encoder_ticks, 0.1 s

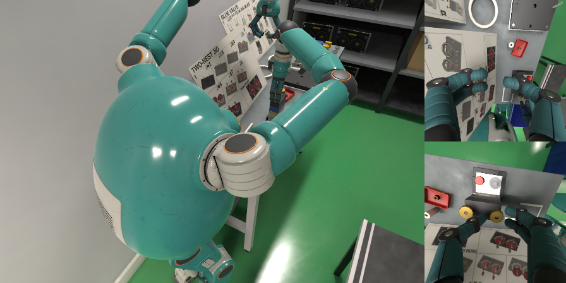R joints 103 21 -71 72 93 -93 -140, 476 72 993, -1 1 -100, -84 -54 0, 32, tips 0 -25 146, 12 24 147, -12 24 147. L joints 119 54 -102 56 -61 92 -45, 587 264 1111, -1 0 -100, 37 -93 0, 23, tips 0 21 129, 12 -19 130, -12 -19 130. Torso joints 475. Base. Camera -222 -502 1619, 40 59 -70, 80 -60 -4
3219,2286,1243,2865,3104,991,452,32,0,-25,146,12,24,147,-12,24,147,3403,2662,888,2688,1356,3099,1537,23,0,21,129,12,-19,130,-12,-19,130,475,0,0,2048

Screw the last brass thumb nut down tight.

3209,2283,1243,2866,3095,995,198,32,0,-25,146,12,24,147,-12,24,147,3399,2660,887,2685,1356,3098,1535,22,0,21,129,12,-19,130,-12,-19,130,475,0,0,2048
